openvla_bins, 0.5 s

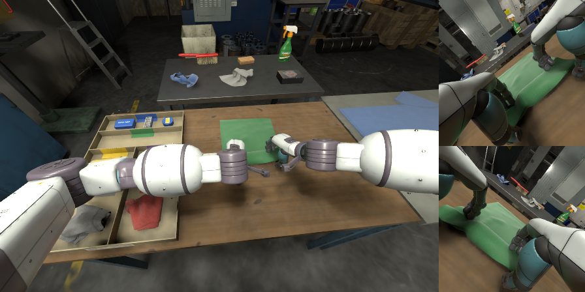R 236 45 713, -2 51 86, -27 -83 48, 54, tips 21 21 153, 30 95 155, 5 95 155. L 63 66 696, -2 50 86, -8 86 -50, 54, tips 21 -21 153, 30 -95 155, 6 -95 155. Base. Head -6 50. Camera 1409, 0 -64 -77

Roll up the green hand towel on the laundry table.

128 130 131 127 128 128 115 128 128 128 127 128 128 129 128 128 127 129 130 126 128 128 117 128 128 128 128 128 128 128 128 128 128 128 128 128 128
